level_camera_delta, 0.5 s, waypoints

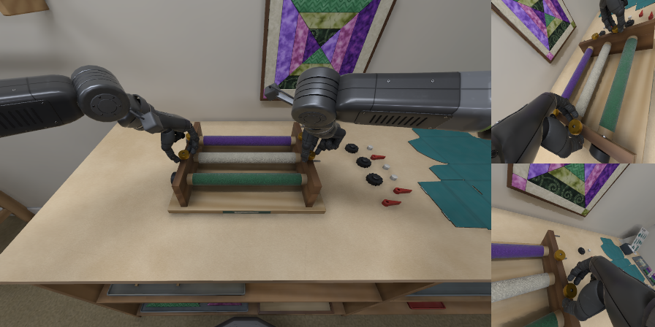R 174 331 373, 0 100 1, 69 0 72, 33, tips 15 23 124, 24 71 125, 6 71 125, -10 41 65, -22 39 59. L -165 332 373, 0 100 -1, -61 -1 -79, 33, tips 15 -23 124, 24 -71 125, 6 -71 125, -10 -40 66, -21 -39 59. Base. Head 0 36. Camera 462, 0 70 71, 100 0 0

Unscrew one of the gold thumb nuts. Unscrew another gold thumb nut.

R500500499499610500492t500504500i500495500m500496500r500499501l500500500 L499500500500610499492t500494500i500504500m500505500r500500500l500500500 B500500500
